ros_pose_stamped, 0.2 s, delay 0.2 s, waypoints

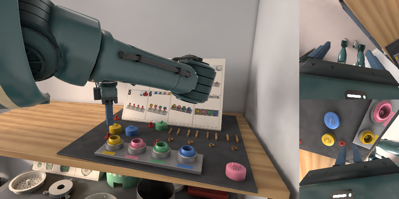R 382 -350 904, 0 1 -100, -100 -1 0, 21. L 398 124 1057, 0 0 -100, 0 -100 0, 110. Base. Camera -245 -308 1141, 93 -27 -26, -28 -96 -1
right_pose: {position: {x: 0.3818, y: -0.3496, z: 0.9038}, orientation: {x: -0.710, y: 0.704, z: 0.002, w: 0.004}}
right_gripper: {position: 0.0205}
left_pose: {position: {x: 0.3981, y: 0.1236, z: 1.0566}, orientation: {x: -1.000, y: 0.000, z: 0.000, w: 0.000}}
left_gripper: {position: 0.1100}
base: {forward: 0.0000, left: 0.0000, turn_left: 0.000}

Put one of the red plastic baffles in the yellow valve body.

right_pose: {position: {x: 0.4157, y: -0.3449, z: 0.8796}, orientation: {x: -0.752, y: 0.659, z: 0.000, w: 0.004}}
left_pose: {position: {x: 0.3978, y: 0.1237, z: 1.0567}, orientation: {x: -1.000, y: 0.000, z: 0.000, w: 0.000}}
base: {forward: -0.0004, left: -0.0002, turn_left: 0.000}
